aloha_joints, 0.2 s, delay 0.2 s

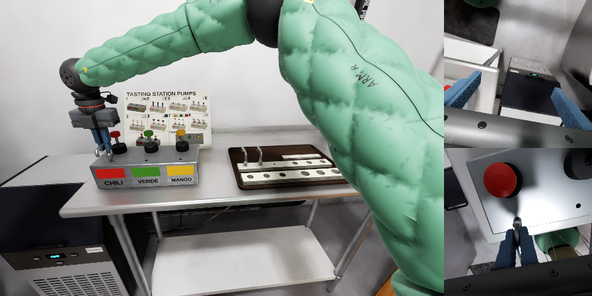R joints 128 -6 -114 81 -46 72 74, 681 315 1090, 0 1 -100, -2 -100 -1, 9. L joints 18 114 6 121 122 -98 31, 485 515 1201, 0 0 -100, 0 100 0, 110. Torso joints 556. Base. Head -6 27. Camera 151 -2 1344, 88 -10 -46, -10 -99 1
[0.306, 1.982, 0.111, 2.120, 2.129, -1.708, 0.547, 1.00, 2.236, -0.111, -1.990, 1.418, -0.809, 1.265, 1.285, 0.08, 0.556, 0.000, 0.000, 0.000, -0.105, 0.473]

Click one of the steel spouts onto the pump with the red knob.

[0.306, 1.982, 0.111, 2.120, 2.129, -1.707, 0.547, 1.00, 2.234, -0.110, -1.991, 1.420, -0.810, 1.263, 1.285, 0.00, 0.556, 0.000, 0.000, 0.000, -0.102, 0.472]
